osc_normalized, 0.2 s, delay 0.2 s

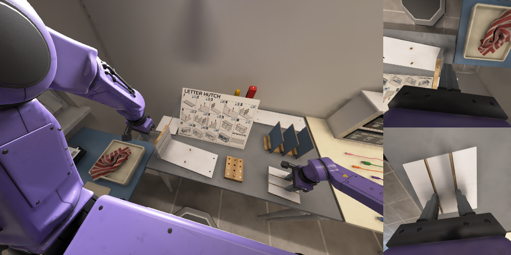R 402 -405 27, 0 0 -100, 99 -15 0, 42. L 387 295 208, 1 0 -100, 11 99 0, 0. Base. Head 14 52. Camera 123 19 698, 60 15 -79, 24 -97 0

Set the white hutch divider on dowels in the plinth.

[-0.069, -0.081, 0.000, 0.000, 0.000, 0.000, 0.10, 0.000, 0.000, 0.000, 0.000, 0.000, 0.000, 1.00, 0.000, 0.000, 0.000, 0.000, 0.000]
